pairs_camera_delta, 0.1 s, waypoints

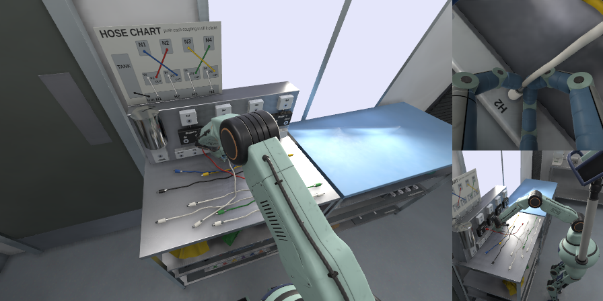R -3 10 923, 32 21 92, -84 52 17, 3, tips 0 -15 133, 9 1 133, -1 4 133. Base. Head -15 45. Camera 696, 0 -71 -71

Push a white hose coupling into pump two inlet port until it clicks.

position x=+1 y=-3 z=+9 rotation rx=+0.1 ry=-0.3 rz=-0.1 grip=-3 thumb thumb_x=+0 thumb_y=+7 thumb_z=-4 index index_x=-14 index_y=-4 index_z=-8 middle middle_x=+7 middle_y=-8 middle_z=-8 | base forward=+0 left=+0 turn_left=+0.0 | head pan=-0.1 tilt=+0.0
